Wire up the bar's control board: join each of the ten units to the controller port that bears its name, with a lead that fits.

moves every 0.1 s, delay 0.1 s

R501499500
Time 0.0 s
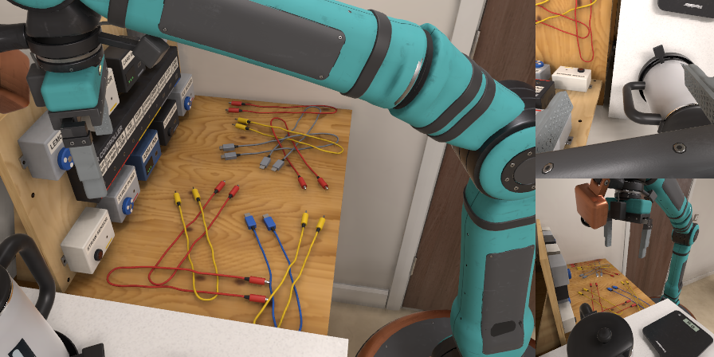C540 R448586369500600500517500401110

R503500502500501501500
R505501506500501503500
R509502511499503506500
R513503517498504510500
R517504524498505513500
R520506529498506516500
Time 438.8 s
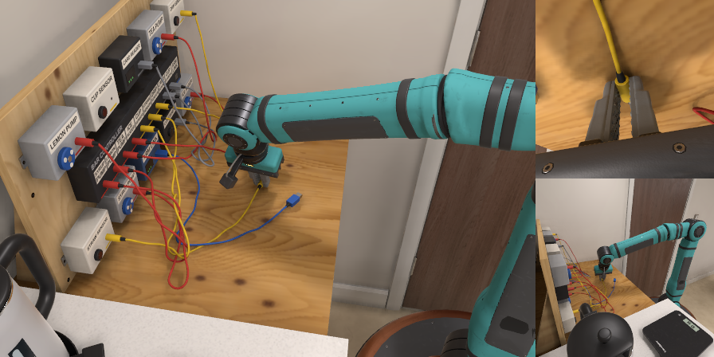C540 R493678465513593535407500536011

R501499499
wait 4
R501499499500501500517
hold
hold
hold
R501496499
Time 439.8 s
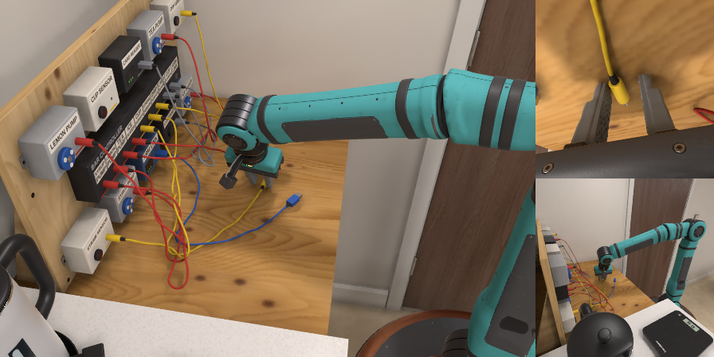C540 R493678465514593535407500537028

R501491499
R501485499
R502478498501500500500
R505474495504501499500
R511473489508503497500
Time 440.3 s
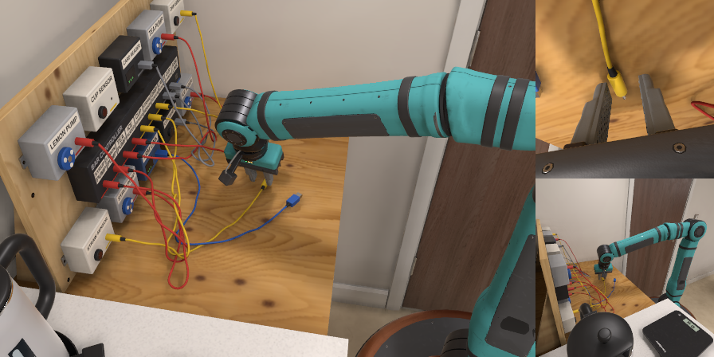C540 R493675465514593535407500537028

R517476483513505495500
R521481479516507493500
R522486477517508492500
R523489477517508492500
R522493478517509492500
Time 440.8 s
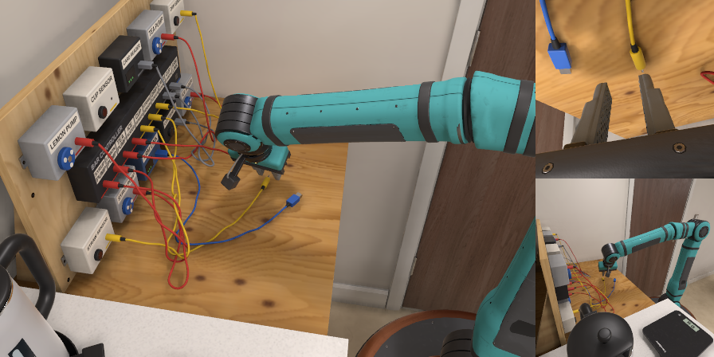C540 R499667459522585548409500542028

R521499480516510491500
R517506483515512491500
R514512485513512492500
R511515488511512493500
R510515490509511494500
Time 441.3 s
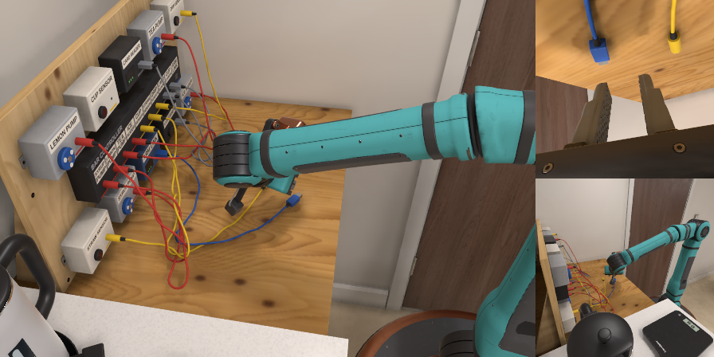C540 R506667452538570560416499554028

R508513492507509495500
R506510494505507496500
R504507496503505497500
hold
hold
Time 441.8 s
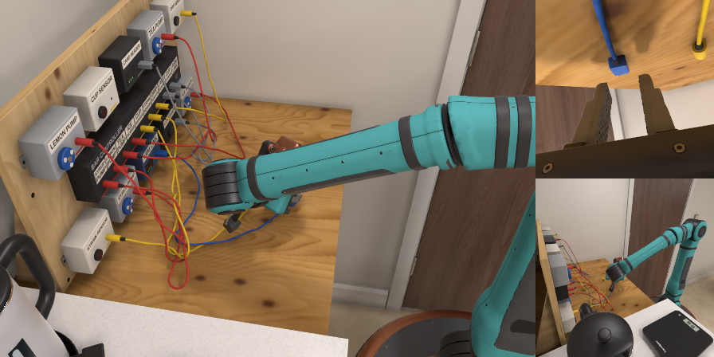C540 R508672449549562561423499563028

R502499499
hold
hold
R502500501
R503502502500500499500
R504505504
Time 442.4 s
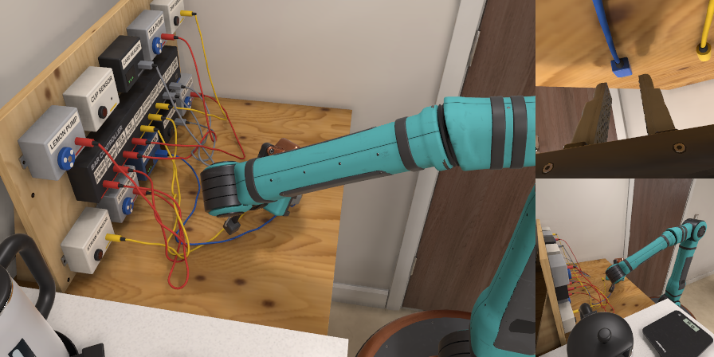C540 R509673449551561561423499564028

R505507504
R504508504
R503509502
R502508501
R501506500
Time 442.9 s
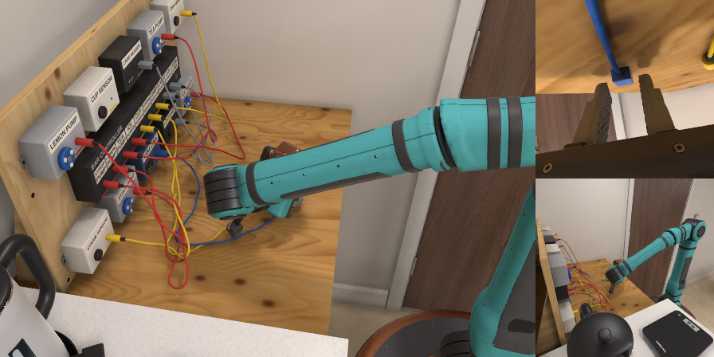C540 R510676450551561561423500564028

R501503500
hold
hold
R501500500500500500472
hold
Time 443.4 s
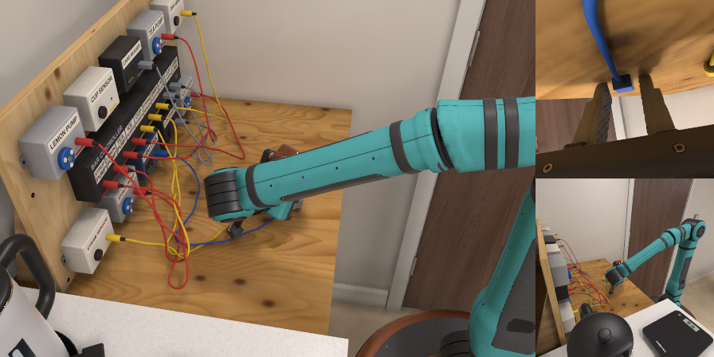C540 R510677450551561561423500564028

hold
hold
hold
hold
hold
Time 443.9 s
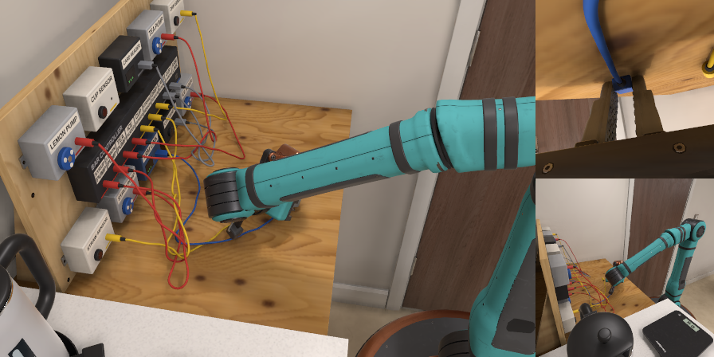C540 R510678450551561561423500564016

R501493499
R501486499
R501476500
R502468500500499500500
R502458501500497500500
R503451502500495500500
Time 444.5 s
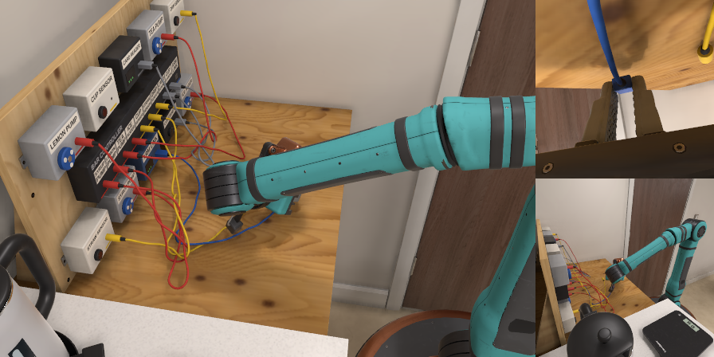C540 R510672451551561561423500564016

R504446503500492501500
R505445504500490501500
R505444505500489501500
R505444506500488500500
R505443506500487500500
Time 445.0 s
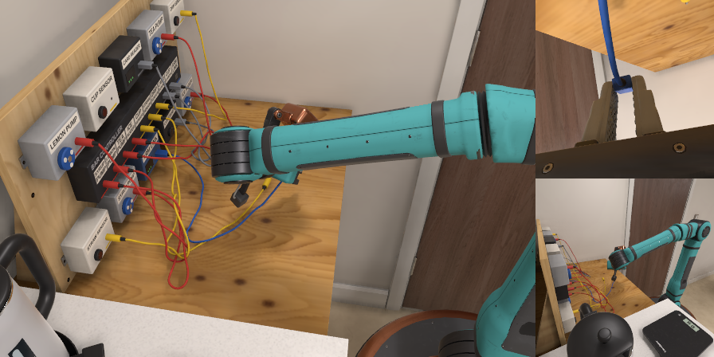C540 R511653452544562565417500556016

R506444507499487500500
R506445509500485501500
R505448512500483501500
R504454516500480501500
R503462519500478500500
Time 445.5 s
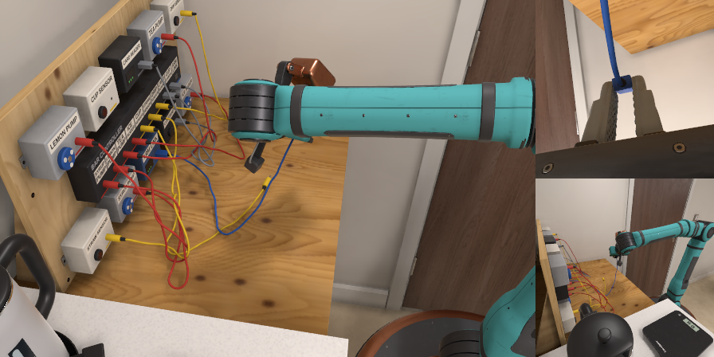C540 R512633455532562571409500541016

R502471522500478500500
R500478523501477500500
R499483525501477501500
R499485526500477501500
R499487526500477501500
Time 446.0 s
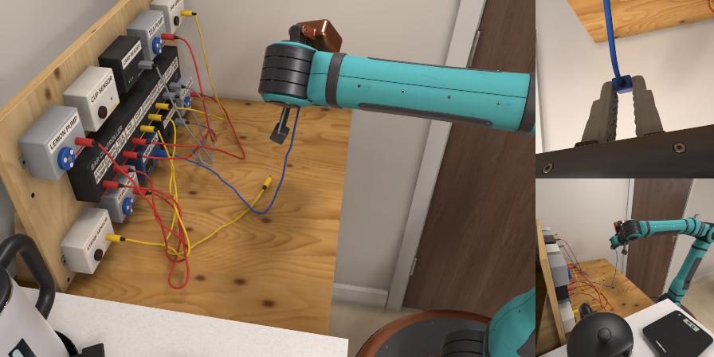C540 R513621463510563577401501513016

R498488526500477501500
R498488525500476501500
R498488525500476501500
R499488524501476501500
R499488524501477501500
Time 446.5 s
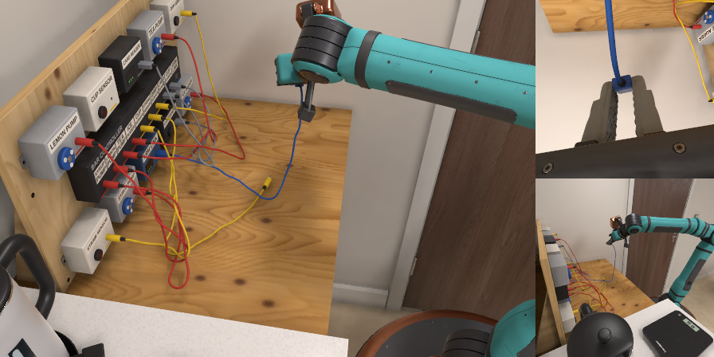C540 R512617473487564576402500482016

R499488524501477501500
R499489524500478501500
R498490524500479501500
R498492523500479501500
R496495523501480501500
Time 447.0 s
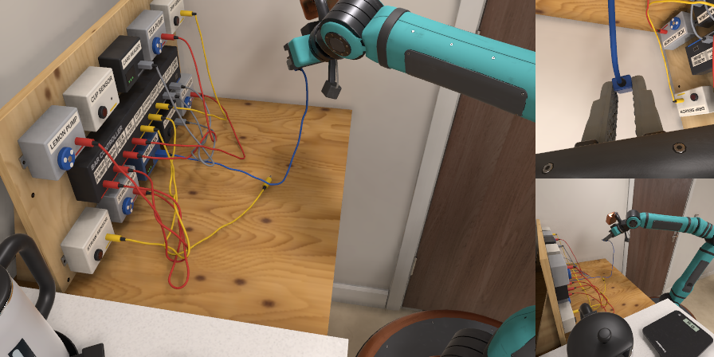C540 R511613482464564568411500454016

R495499522501480501500
R492502523501481500500
R490506524500480500500
R488511526500480500500
R486515528500479501500
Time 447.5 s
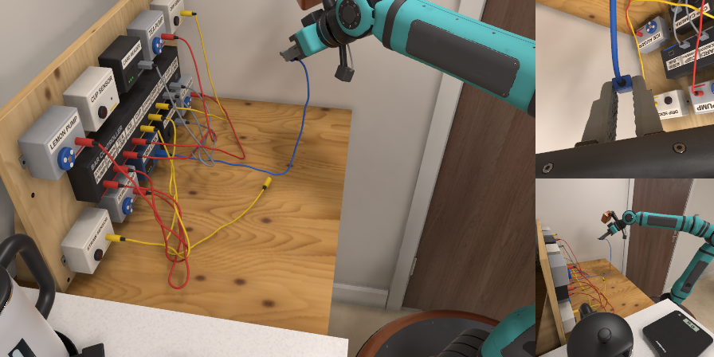C540 R508613491448563557426500432016

R484518529500478501500
R483519529500478501500
R482520529500477501500
R482521529501477501500
R481523529501477501500
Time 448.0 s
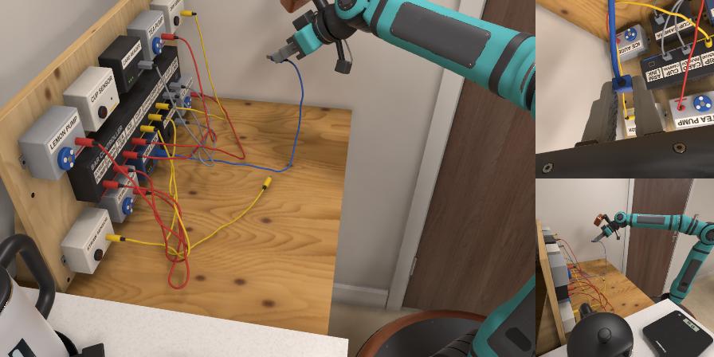C540 R501620502434564540448499414016

R479524529500478501500
R474525528500480500500
R469526525500483500500
R465525519500488500500
R464523514
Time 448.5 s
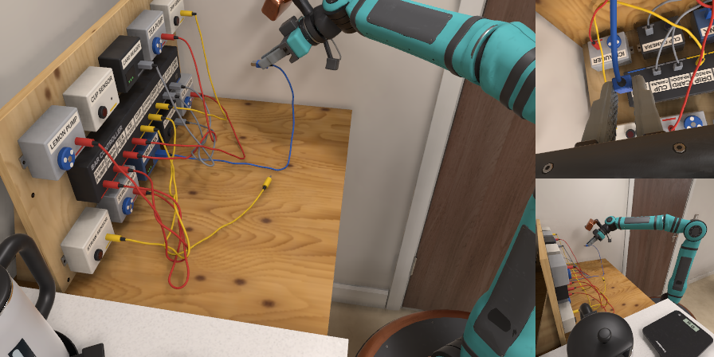C540 R492630513425563520474500403016

R466520509500496501500
R470517506
R477513504
R483509502
R490504501
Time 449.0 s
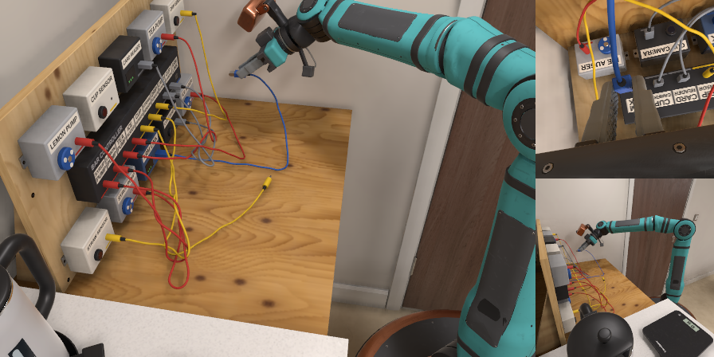C540 R479638518424563514481499402016

hold
R499500500
hold
hold
R497499500
R493500501
